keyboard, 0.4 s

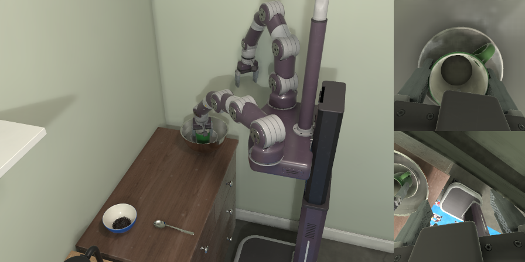R 206 1007 1785, -4 100 8, 92 0 40, 94. L -33 1251 1683, 1 92 38, 100 0 -1, 80. Camera 1349, -3 59 81, 100 5 0

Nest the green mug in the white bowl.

L> f4 z14
